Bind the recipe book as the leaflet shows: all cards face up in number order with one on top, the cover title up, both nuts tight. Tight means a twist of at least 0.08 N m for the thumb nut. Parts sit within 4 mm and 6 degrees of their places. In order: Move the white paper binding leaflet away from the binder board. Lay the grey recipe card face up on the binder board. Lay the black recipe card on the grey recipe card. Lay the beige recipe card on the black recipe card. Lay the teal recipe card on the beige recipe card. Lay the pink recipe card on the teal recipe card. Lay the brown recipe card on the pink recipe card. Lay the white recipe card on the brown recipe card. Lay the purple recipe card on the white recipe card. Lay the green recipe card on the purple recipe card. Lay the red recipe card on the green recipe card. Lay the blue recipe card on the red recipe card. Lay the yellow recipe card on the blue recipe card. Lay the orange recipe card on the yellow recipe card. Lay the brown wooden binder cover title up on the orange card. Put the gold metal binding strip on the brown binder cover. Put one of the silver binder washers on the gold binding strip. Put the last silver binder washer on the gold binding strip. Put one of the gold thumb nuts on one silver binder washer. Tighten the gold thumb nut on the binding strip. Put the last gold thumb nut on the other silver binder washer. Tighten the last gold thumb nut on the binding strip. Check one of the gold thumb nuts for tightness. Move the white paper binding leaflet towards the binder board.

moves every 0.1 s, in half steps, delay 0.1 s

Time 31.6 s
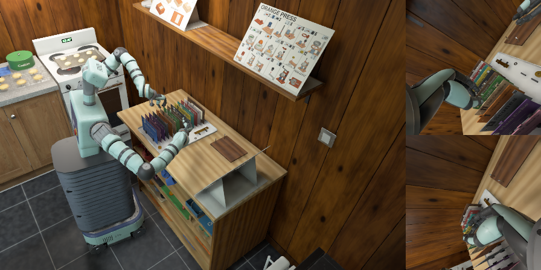C540 R485780616468474591562568541018t512524605i518555605m503554605e440777505 L444778646497598519420509441010t513472605i518449605m503450605e382707677

R515492546508496490500 L468522548500498500500
R502496518 L460534558501498503500
L459552553
L466566541
L479574524
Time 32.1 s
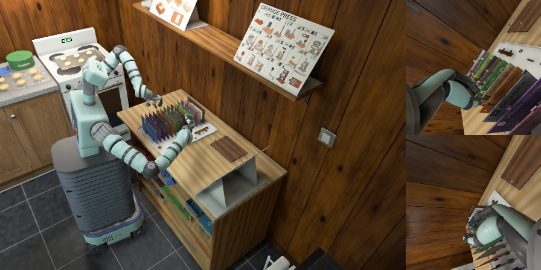C540 R487779623465471589564562545018t512524605i518555605m503554605e444784514 L435789659497598519420509440010t513472605i518449605m503450605e379708687

R499496502 L492570510500498500500
L497554503
L497532501
L496514501
hold
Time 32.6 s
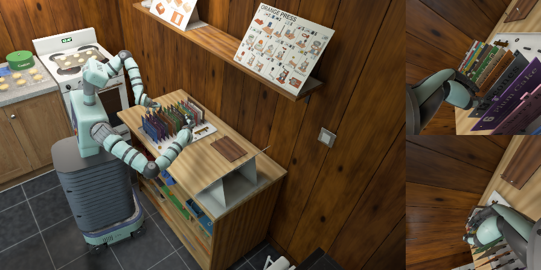C540 R488779623465471589564562545018t512524605i518555605m503554605e444784514 L434804661496598519421509440010t513472605i518449605m503450605e384717688

hold
hold
R497498501
hold
hold
hold
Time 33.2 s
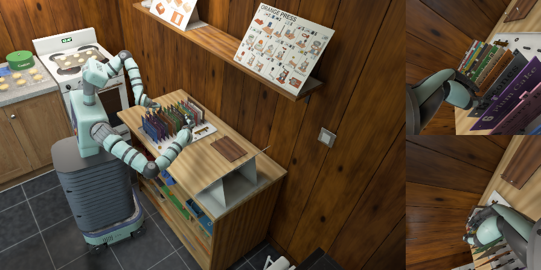C540 R488779623465471589564562545018t512524605i518555605m503554605e444784514 L433804661496598519421509440010t513472605i518449605m503450605e385717688

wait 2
L501506503
L504516506
L504526508502502501500
L502532505
L501526503
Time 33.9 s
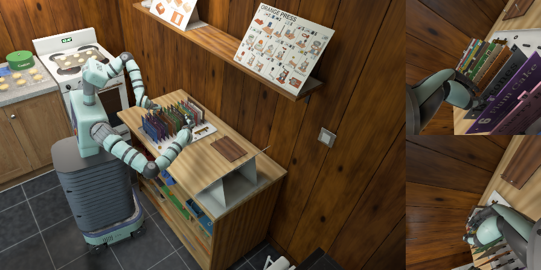C540 R488779623465471589564562545018t512524605i518555605m503554605e444784514 L435809662496598520420509440010t513472605i518449605m503450605e386720688

L497518501
L496508501
hold
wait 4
Lt500494500i500504500m500504500
hold
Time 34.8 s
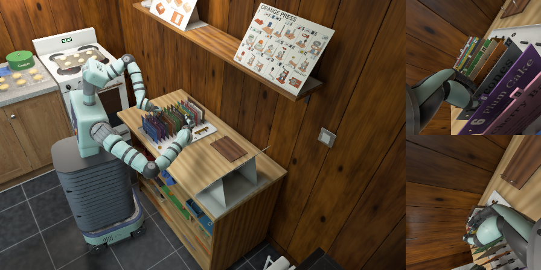C540 R488779623465471589564562545018t512524605i518555605m503554605e444784514 L435813662496598520420509441010t513472605i518449605m503450605e388723688

Lt500494500i500505500m500505500
Lt500494500i500505500m500505500
L497494501i500505500m500505500
L497486501t500498499i500503500m500501500
L497472501t501487495i499506497m500503498
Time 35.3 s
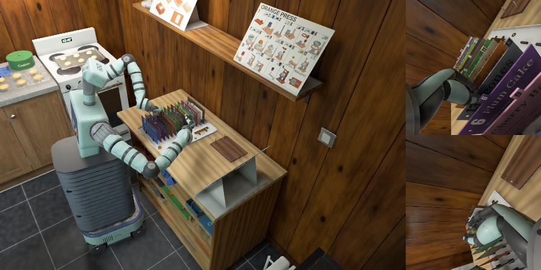C540 R488779623465471589564562545018t512524605i518555605m503554605e444784514 L435813662496598520420509441000t513467606i518455606m503455606e388723688

L497454501t503476488i498513493m501506495
L498430499t504470483i498517490m501509494
L496410499t504472485e462456510
L497394501i500519490m500510495e455454512
L497382501
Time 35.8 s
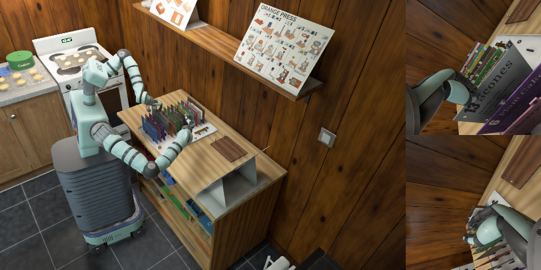C540 R488779623465471589564562546018t512524605i518555605m503554605e444784514 L435798662496598520420509441000t513463604i517455605m505455605e382714689

L502384501496498501500i499518491
L511400500489496500500
L525422501479492499500
L540448502468490499500
L550470503460488498500
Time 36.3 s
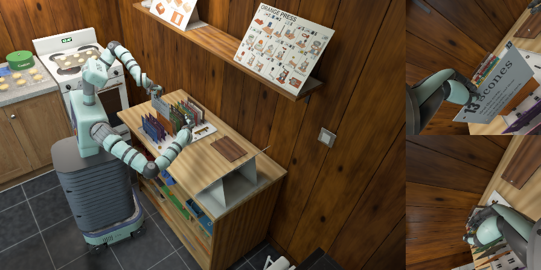C540 R487778623465471589564562546018t512524605i518555605m503554605e444784514 L438770662496599511422504437000t513464604i516455605m504455605e370704692

L556484503455486496500
L559492502451484495500
L559494500449484494500
L559496500448484496500
L561496501448484496500
